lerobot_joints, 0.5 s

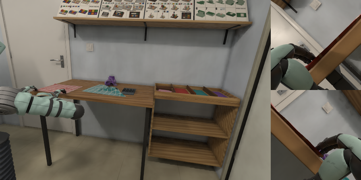R joints 69 56 -53 128 15 -98 111, 633 -133 783, 72 0 -69, 69 0 72, 67, tips 13 1 105, 18 80 105, 3 79 105. L joints 76 59 -62 128 18 -101 119, 634 128 784, 72 0 -69, -69 0 -72, 66, tips 13 0 105, 17 -79 105, 3 -79 105. Torso joints 52. Base. Camera -287 -853 1158, 95 13 -27, 15 -99 6
{"right_j1.pos": 68.6, "right_j2.pos": 56.3, "right_j3.pos": -53.4, "right_j4.pos": 128.2, "right_j5.pos": 15.1, "right_j6.pos": -97.7, "right_j7.pos": 111.2, "right_grip.pos": 83, "right_thumb_x.pos": 12.8, "right_thumb_y.pos": 0.6, "right_thumb_z.pos": 104.7, "right_index_x.pos": 18.0, "right_index_y.pos": 79.9, "right_index_z.pos": 105.0, "right_middle_x.pos": 3.3, "right_middle_y.pos": 79.5, "right_middle_z.pos": 105.3, "left_j1.pos": 76.0, "left_j2.pos": 58.6, "left_j3.pos": -61.9, "left_j4.pos": 128.0, "left_j5.pos": 18.2, "left_j6.pos": -101.3, "left_j7.pos": 119.2, "left_grip.pos": 82, "left_thumb_x.pos": 12.9, "left_thumb_y.pos": -0.1, "left_thumb_z.pos": 104.9, "left_index_x.pos": 17.5, "left_index_y.pos": -78.5, "left_index_z.pos": 105.0, "left_middle_x.pos": 3.5, "left_middle_y.pos": -79.1, "left_middle_z.pos": 105.0, "t1.pos": 51.9, "forward.pos": 0.0, "left.pos": 0.0, "turn_left.pos": 0.0}

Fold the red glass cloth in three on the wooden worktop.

{"right_j1.pos": 66.6, "right_j2.pos": 56.1, "right_j3.pos": -52.6, "right_j4.pos": 131.5, "right_j5.pos": 15.4, "right_j6.pos": -100.8, "right_j7.pos": 111.3, "right_grip.pos": 80, "right_thumb_x.pos": 12.7, "right_thumb_y.pos": 0.3, "right_thumb_z.pos": 104.7, "right_index_x.pos": 17.0, "right_index_y.pos": 77.8, "right_index_z.pos": 106.0, "right_middle_x.pos": 3.3, "right_middle_y.pos": 77.5, "right_middle_z.pos": 105.3, "left_j1.pos": 73.8, "left_j2.pos": 58.3, "left_j3.pos": -61.1, "left_j4.pos": 131.2, "left_j5.pos": 18.3, "left_j6.pos": -104.6, "left_j7.pos": 119.6, "left_grip.pos": 83, "left_thumb_x.pos": 13.0, "left_thumb_y.pos": 0.1, "left_thumb_z.pos": 104.9, "left_index_x.pos": 17.5, "left_index_y.pos": -78.8, "left_index_z.pos": 105.0, "left_middle_x.pos": 3.5, "left_middle_y.pos": -78.7, "left_middle_z.pos": 105.0, "t1.pos": 51.7, "forward.pos": 0.0, "left.pos": 0.0, "turn_left.pos": 0.0}
